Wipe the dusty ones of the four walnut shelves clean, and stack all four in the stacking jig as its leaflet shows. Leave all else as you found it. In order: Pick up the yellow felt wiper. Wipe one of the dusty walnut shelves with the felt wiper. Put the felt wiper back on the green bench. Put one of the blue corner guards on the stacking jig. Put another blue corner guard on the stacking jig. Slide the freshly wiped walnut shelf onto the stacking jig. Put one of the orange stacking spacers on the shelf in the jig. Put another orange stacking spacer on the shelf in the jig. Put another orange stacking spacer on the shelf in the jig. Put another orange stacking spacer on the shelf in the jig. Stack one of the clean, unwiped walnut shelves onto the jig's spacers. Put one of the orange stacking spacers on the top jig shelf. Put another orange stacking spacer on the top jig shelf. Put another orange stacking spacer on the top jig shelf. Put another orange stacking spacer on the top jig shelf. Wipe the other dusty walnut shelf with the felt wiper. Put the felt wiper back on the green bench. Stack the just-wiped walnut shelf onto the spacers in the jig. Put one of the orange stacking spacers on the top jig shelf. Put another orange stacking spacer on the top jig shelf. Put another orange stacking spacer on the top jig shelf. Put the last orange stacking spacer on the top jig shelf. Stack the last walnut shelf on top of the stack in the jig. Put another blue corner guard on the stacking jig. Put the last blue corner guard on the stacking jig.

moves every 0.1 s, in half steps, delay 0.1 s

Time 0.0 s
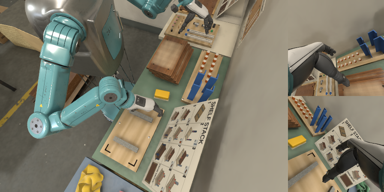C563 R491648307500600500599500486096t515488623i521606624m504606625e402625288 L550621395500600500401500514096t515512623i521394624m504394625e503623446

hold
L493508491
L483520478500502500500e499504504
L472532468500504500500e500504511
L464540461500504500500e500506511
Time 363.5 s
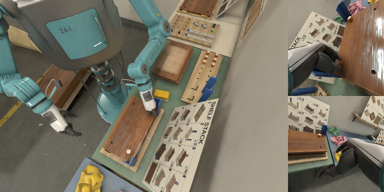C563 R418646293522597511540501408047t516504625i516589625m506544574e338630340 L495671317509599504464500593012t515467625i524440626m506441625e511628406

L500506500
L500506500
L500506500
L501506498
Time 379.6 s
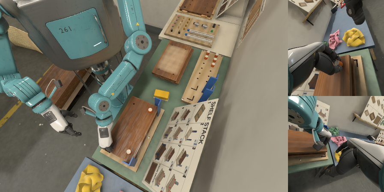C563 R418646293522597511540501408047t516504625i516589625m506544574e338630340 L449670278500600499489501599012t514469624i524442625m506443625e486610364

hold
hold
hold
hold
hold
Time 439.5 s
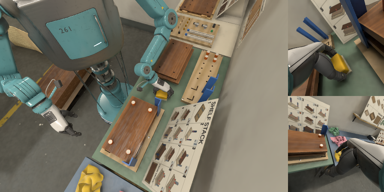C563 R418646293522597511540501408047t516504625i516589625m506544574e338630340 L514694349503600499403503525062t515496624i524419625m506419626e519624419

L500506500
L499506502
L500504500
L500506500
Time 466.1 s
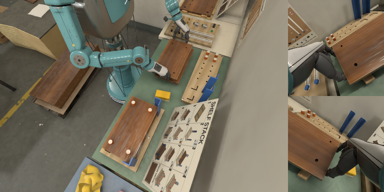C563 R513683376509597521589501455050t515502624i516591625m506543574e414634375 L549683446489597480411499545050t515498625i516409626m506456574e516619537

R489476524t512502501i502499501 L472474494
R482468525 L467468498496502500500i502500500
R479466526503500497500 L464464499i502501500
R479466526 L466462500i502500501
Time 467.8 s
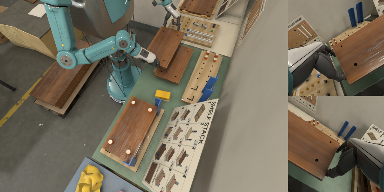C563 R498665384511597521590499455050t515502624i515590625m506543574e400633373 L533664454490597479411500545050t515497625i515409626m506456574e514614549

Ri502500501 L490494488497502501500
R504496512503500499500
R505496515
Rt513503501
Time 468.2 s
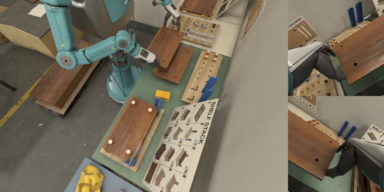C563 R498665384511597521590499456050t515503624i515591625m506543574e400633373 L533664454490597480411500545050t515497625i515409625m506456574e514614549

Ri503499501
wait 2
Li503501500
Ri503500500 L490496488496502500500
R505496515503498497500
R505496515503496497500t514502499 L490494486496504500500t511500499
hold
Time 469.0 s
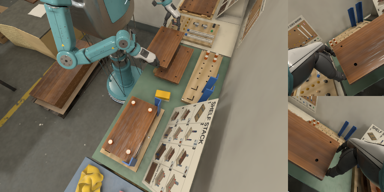C563 R498664384511597521590499456049t515503625i515591625m506543574e399633373 L533664454490597480411500545050t515497625i515409625m506456574e514614549

hold
Lt511500500
Rt512502500
hold
Lt510500501
hold
Rt512501500 Li504500501 B500497500
Ri504499500 Lt510499500 B500491500
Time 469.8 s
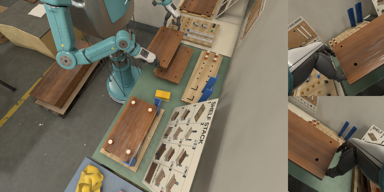C563 R498664384511597521590499457049t516503624i515591625m506543574e399632372 L533664454490597480411501546050t515498625i514409625m506456574e514614548

B500483500
Li505500500 B500475500
B501467500
B501460499
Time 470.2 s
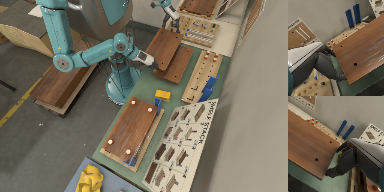C563 R494664376511597521590499457050t516502624i515591625m506543574e395632363 L529664446490597480411501546050t515497624i515409625m506456574e509614539

Rt511502501i504499501 B500453499
L487496484t509500500 B500448500
B501443500
B501439499
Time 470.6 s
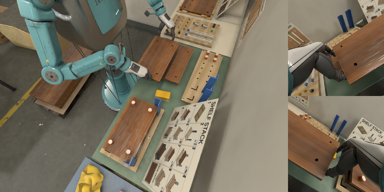C563 R484664357511597521590499456050t516502625i515591625m506543574e384632343 L519664427490598480411501546050t515497624i515409625m506456574e499614518

B501436499
B501433499
Ri504500501 B501432500
Rt511502499 B501431500
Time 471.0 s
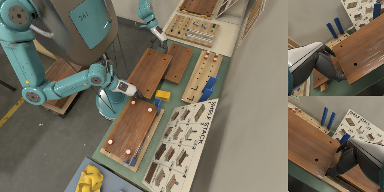C563 R471664330511597521590499456049t515503625i515591625m506543574e370633316 L506664400490598480411501546050t515497624i515409625m506456574e486614492

Li505500501 B501432499
Rt511501499 Lt508500500 B501433499
Ri505500500 B500436499
Li505501501 B500439500
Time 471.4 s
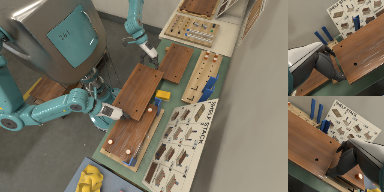C563 R457665303511597521590499456049t515503624i515591626m506543574e357633289 L492664373490598480411500546050t515497624i515409626m506456574e472614465

B501443500
B501448500
Ri504500500 B501454499
Rt510501501 B500461499
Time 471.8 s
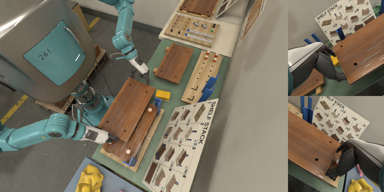C563 R445665281511597521590499456050t516503624i515591625m506543574e346633268 L481664350490598480411501546050t515497624i515409626m506456574e462614444

Li506500500 B500468500
B500475500
Lt507500500 B501482500
B500490500
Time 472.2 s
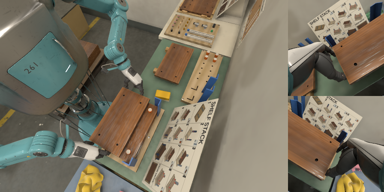C563 R439665269511597521590499456050t516502625i515591625m506543574e340633258 L475664338491598480411501546050t515497624i515409625m506456574e456614433

hold
Rt509501500 Li505501500
hold
hold
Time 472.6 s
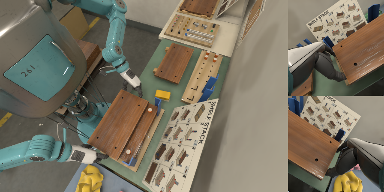C563 R438664268511597521590499456050t516503625i515591625m506543574e340633257 L474664338490598480411501546050t515497624i515408625m506456574e456614432

hold
Lt507501501
hold
hold
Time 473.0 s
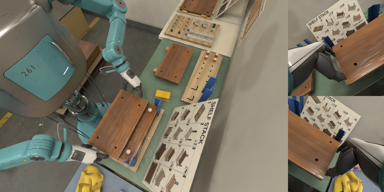C563 R438664268511597521590499455050t515503625i515591625m506543574e340633258 L474664337490598480411501546050t515497625i515409625m506456574e456614432

Li505501501
Ri504500501
L490494486t507501499
R509498516t509501500 L495496485
R513500516t509501499 L499498487
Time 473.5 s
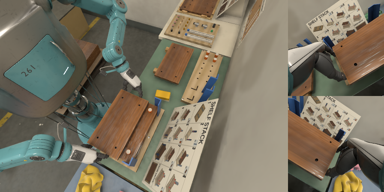C563 R439665268512597521589499455050t515503625i515591626m506543574e340633258 L475664337490598480411501546050t515498624i515409625m506456574e456614432

R522498515503496499500 L503498486i505501501
R527498514 L508498486
R527500514503496497500 L509500486t506500500
R524500516i504500500 L508500486
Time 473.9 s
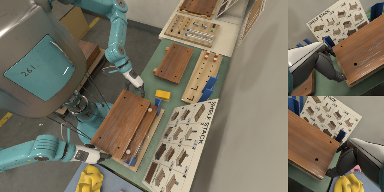C563 R442665268511597521590499456049t516503624i515591626m506543574e344633258 L478665337490597480411500546050t515498624i515409626m506456574e457614432

R520498516 L501498487496502500500
R516498515t508501501 L496496488
Lt506500501
Rt508501501 L492496486
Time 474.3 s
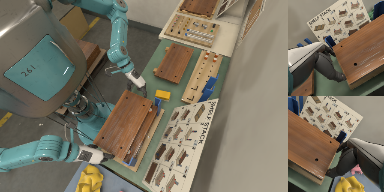C563 R444666268511597521590499456050t516502624i515591625m506543574e346634258 L480665337491597480411501545050t515497624i515409626m506456574e457614432

Lt505500501
Rt507501500
Li504501500
R510498514 L495496485496504500500
R514496514501498496500 L497496484
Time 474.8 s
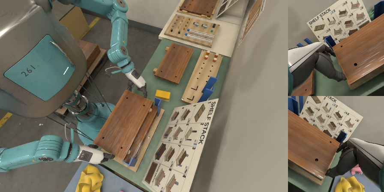C563 R445666268511597521590499456050t515503624i515591625m506543574e346634258 L480665337491598480411501545050t514498625i515409625m506456574e457614432

R520496510 L503496480t506500500i505501500
R521496508 L509498478494504500500
R523498507 L509498478t506500499
R525498507t507501500 L509496478
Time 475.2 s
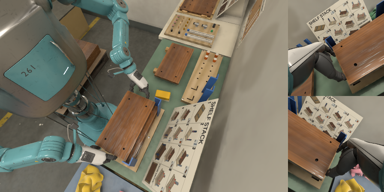C563 R448666266512597520590498456050t515503624i515591625m506543574e349634258 L484666336491597479411502545050t514498624i515409625m506456574e457614430

R525496507501496496500 L507494477
R523496507i505500500 L504496478
R518496509 L501498479494504500500i505501501
R515496512 L499498480
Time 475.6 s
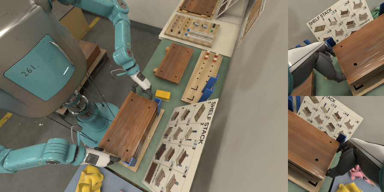C563 R451666264512597520590497456050t515503624i515591625m506543574e352634258 L487666334492597478411502545050t514497624i515409625m506456574e458614429

Lt505500501
Ri505499501 L491494484
Rt506500500
hold
Rt506500501i505499501
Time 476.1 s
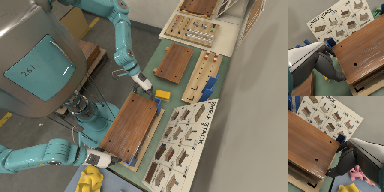C563 R452666264513597519590497456050t515503624i515591625m506543574e352634258 L487666334492597478411503545050t514497624i515409625m506456574e458614428

R505498515
R503500514 L490498488i506501501
R503500514t506501500 Lt505500500
R505500515 L490500488
R506500513 L490500488
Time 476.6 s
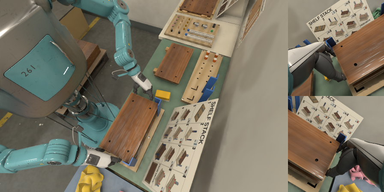C563 R452667264513597520590497456049t515503625i515591626m506543574e352634258 L487667334492597478411503545050t514497624i515409626m506456574e458614428

hold
hold
R502498507 L494498493t504500500
R497500501t505501500 L498500499
R496500494 L500500506
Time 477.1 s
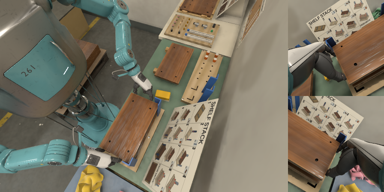C563 R452667264513597520590497456049t516503624i516591626m506543574e351634258 L487667334492597477411503545050t515497624i516409626m506456574e458614429

R493500491 L500498511i503501500
R492500488t501500500i503500500 L504498512t500500501i503501500
R492498486t497499500i501500500 L506498513t498500500
R491488484t496499500i496500499 L502490511i497499500
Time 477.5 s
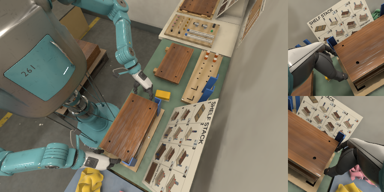C563 R450667262513597521590497457049t519503624i520591626m506543574e350633256 L488667336491597477411503546050t517498625i521410626m506456574e458613432

R487476482 L497478507t498500500i495499500
R480458475i496500500 L494462504i495499499
R476446467 L493450506
R476438463 L494440504
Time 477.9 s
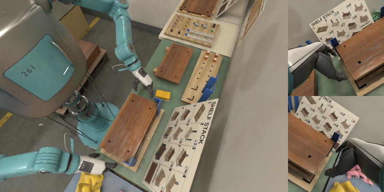C563 R447661257513597521590497457050t516502624i516591626m506543574e346629251 L487661338491597476412503547050t515498625i516409625m506456574e459610434

R476438461 L495438502
R476444463 L495444502
R477456470 L494456504
R487474484 L496474505
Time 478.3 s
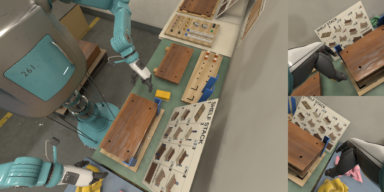C563 R442648249514597521590497457050t515502624i515591626m506543574e343624244 L486649339491597476412503547050t515498625i515409625m506456574e461606435

R495492496
hold
hold
hold
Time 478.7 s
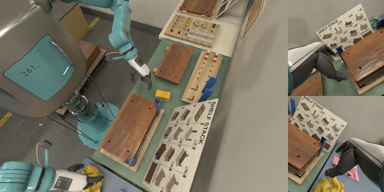C563 R440646248513597521590497458050t515502624i515591626m506543574e343623243 L486647339491597477412503547050t515498625i515409625m506456574e461605436

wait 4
Lm500500501
Lt500503500i502498501m500500511
Lt500506500i505490500m499486535
Lt500509500i506489500m499463546
Lt500510499i506493500m501443536
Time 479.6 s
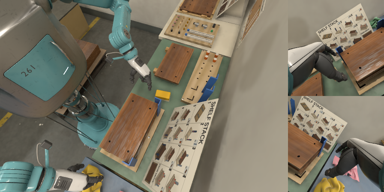C563 R440646248513597521590497457050t515502624i515591626m506543574e343623243 L486647339491597477412503547061t515502625i519402626m505451600e461605436

Lt500507498i504498499m502451515
Lt500505499i502497499
Lm500490499
Li500500501
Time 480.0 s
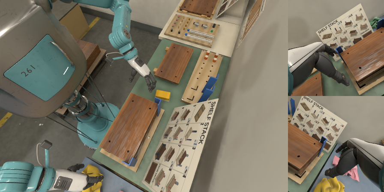C563 R440646248513597521590497457050t515502624i515591626m506543574e343623243 L486647339491597477412503547096t515511623i524395624m507395625e461605436

Li500499500
hold
B500502497
Li500499500 B498508489
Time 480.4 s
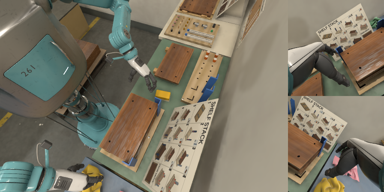C563 R440646248513597521590497457050t515502624i515591626m506543574e343623243 L486647339491597477412503547096t515512623i524395625m506394625e461605436

R502500501 B496517477
B495526465
B495533454
B494540445
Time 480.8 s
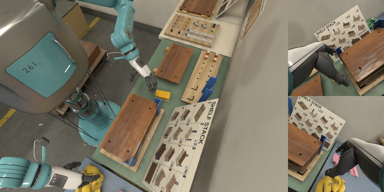C563 R434646251515597520587497450050t515502624i515591626m506543574e335623257 L487647338489597478416503554096t515512623i524394624m506394625e473605436

B493545437
B492549431
B492552427
B492554426
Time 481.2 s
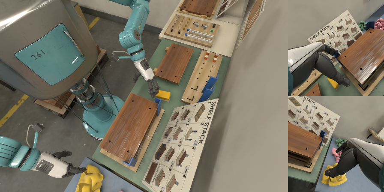C563 R423646258518597517577497436050t515502624i515591626m506543574e327623279 L490647335485597480426503568096t515512623i524394624m506394625e490605434

B492554426
B493552428
B493548432
B493544439
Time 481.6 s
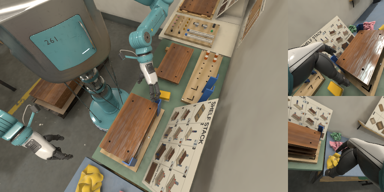C563 R408646273522597512558497418050t515502624i515591626m506543574e321623321 L493647330481597484446503584096t515512623i524394624m506394625e521605425

B494538447
B495531456
B496524466
B497516478
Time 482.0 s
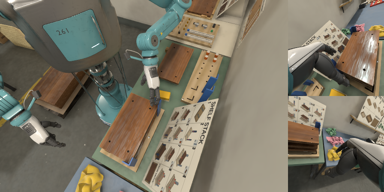C563 R402646284523597508544497410050t515502624i515591626m506543574e322623342 L494647327478597487460503591096t515512623i524394624m506394625e535605417

B498507490
hold
hold
hold
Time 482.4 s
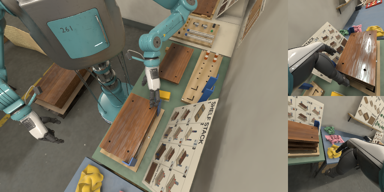C563 R400646286524597507542497409050t515502624i515591626m506543574e322623345 L494647326478597488462503593096t515512623i524394624m506394625e537605416

hold
hold
hold
hold
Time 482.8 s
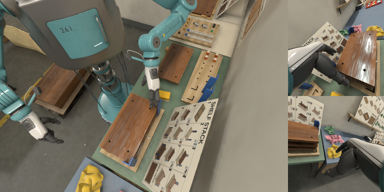C563 R400646285524597508542497409050t515502624i515591626m506543574e322623345 L494647326478597488462503593096t515512623i524394624m506394625e537605416

hold
hold
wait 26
L517500513503494497500t500489501i500508501m500506500
L536500529505490493500t500484501i500514501m500511500
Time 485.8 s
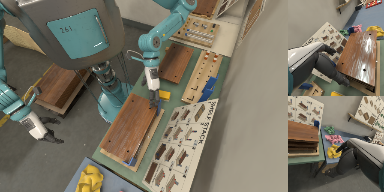C563 R400647285524597508542497409050t515502624i515591626m506543574e322623345 L494647326478597488462503592096t515512623i524395624m506394625e537605416

L558500545507484492500t500484501i500514500m500512500
L571500555508480490500t500487500i500511500m500512500
L574502558509478488500t500486500i500512500m500512500
L570506559511476487500t500487500i500513500m500512500
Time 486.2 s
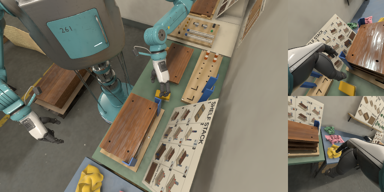C563 R400646286524597508542497409050t515502624i515591626m506543574e322623345 L507647336486599491451501587066t515492624i524412625m506410625e540600424

L565512561508476490500t500489500i500512500m500512500
L561522564505478491500t500497500i500505500m500512500
L560524568505478493500t500498500i500505500m500505500
L560522568502478494500t500498500m500504500
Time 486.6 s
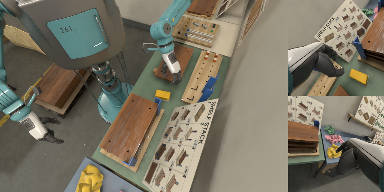C563 R400646286524597508542497409050t515502624i515591626m506543574e322623345 L523651352495600494435501576041t515481624i524425625m506425625e543588437

L561526566502478494500t500501500i500501500m500501500
L561530564503478493500t500501500
L562530562503478493500t500499500i500501500
L562530562502478494500i500501500
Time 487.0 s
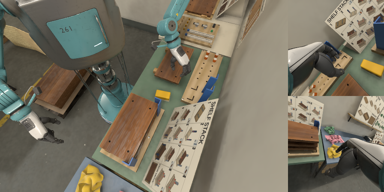C563 R400647286524597508542497409050t515502624i515591626m506543574e322623345 L536656365500600495424503565040t515481624i524427625m506426625e544577444

L561528564502478494500
L561528566504478495500m500501500
L561530564504476495500t500499500
L564532563503476493500i500501500
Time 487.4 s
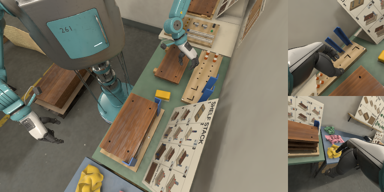C563 R400646286524597508542497409050t515502624i515591626m506543574e322623345 L549663379504600498414505551037t515479624i524428625m506427625e544569447

L564530563503478493500i501500500
L563528565502478494500i500499500
L562528567502478494500i500499500
L562530567502478494500
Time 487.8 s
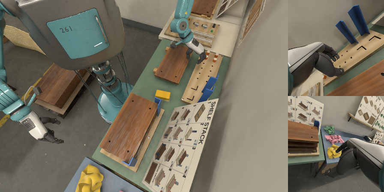C563 R400646286524597508542497409050t515502624i515591626m506543574e322623345 L563669393509600500407508536037t515479624i524427625m506427625e544567447

L565528565502480494500
L570526559501484496500
L572528557501484496500
L570528557501484496500
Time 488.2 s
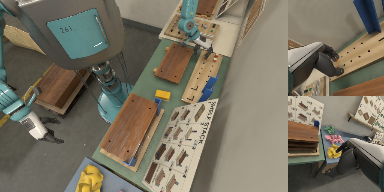C563 R400646286524597508542497409050t515502624i515591626m506543574e322623345 L578675406512599502403511524037t515479624i524427625m506427625e544568448

L563530549501486498500
L552530537501490498500
L530532522501494498500
L510534508
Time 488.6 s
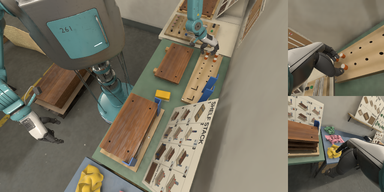C563 R400646286524597508542497409050t515502624i515591626m506543574e322623345 L589682415513599504402512516037t515479624i524427625m506427625e543574448

L499532502
L499526497
L499522497
L499518497
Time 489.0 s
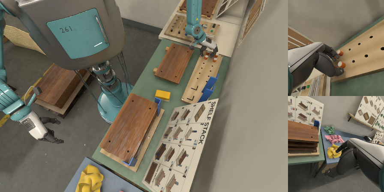C563 R400646286524597508542497409050t515502624i515591626m506543574e322623345 L589687415513599504402512516037t515479624i524427625m506427625e543578448

L500514500
L500512500
hold
L500502500
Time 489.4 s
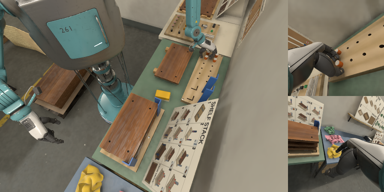C563 R400646286524597508542497409050t515502624i515591626m506543574e322623345 L589690414513599504402512516037t515479624i524427625m506427625e542582447

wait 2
L504500501t500495500i500505500m500505500
L506500500
Lt500495500i500505500m500505500
Lt500496500i500505500m500505500
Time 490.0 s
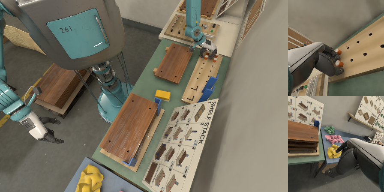C563 R400646286524597508542497409050t515502624i515591626m506543574e322623345 L590690415513599504402512516028t515475624i524432625m506432625e542582447

Lt500496500i500505500m500505500
Lt500496500i500505500m500505500
Lt500496500i500505500m500505500
Lt499496500i500505500m500505500
